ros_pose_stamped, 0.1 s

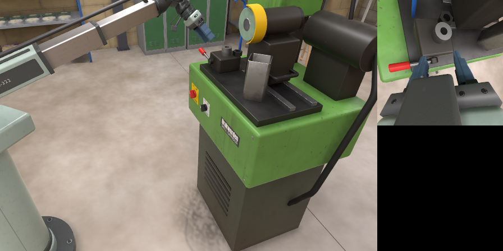R 697 767 1081, 68 11 -73, 61 -65 46, 52. Camera 1096 -383 1494, -32 74 -59, 92 40 1
pose: {position: {x: 0.6966, y: 0.7670, z: 1.0812}, orientation: {x: 0.835, y: 0.407, z: 0.355, w: 0.104}}
gripper: {position: 0.0516}

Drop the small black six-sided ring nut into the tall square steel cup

pose: {position: {x: 0.7292, y: 0.7744, z: 1.0844}, orientation: {x: 0.894, y: 0.283, z: 0.346, w: 0.035}}
